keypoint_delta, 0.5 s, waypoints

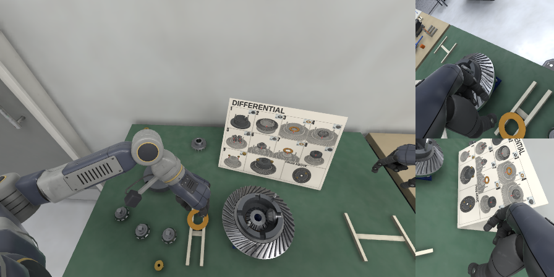R 535 492 292, 0 100 0, -73 0 68, 38, tips 15 10 124, 15 83 125, 6 44 74, -10 40 66, -21 39 60. L -39 533 209, -2 100 1, -91 -2 42, 12, tips 15 -28 124, 15 -66 125, 6 -43 74, -10 -40 66, -22 -39 59. Base. Camera 711, 0 74 67, 100 0 0

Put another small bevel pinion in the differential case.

R500500500t500500500i500500500m500500500r500500500l500500500 L412562510484499477487498464t500502500i500498500m500500500r500500500l500500499 B500500500
